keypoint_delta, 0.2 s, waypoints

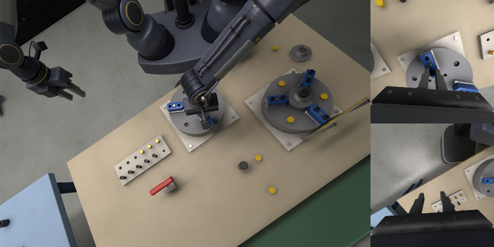R -482 470 273, 1 100 0, 99 -1 14, 41. L -49 632 231, 0 100 0, -99 0 -11, 15. Base. Camera 763, -18 94 29, 98 19 0

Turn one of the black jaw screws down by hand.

R500500500 L500500501514500512482500488 B500500500
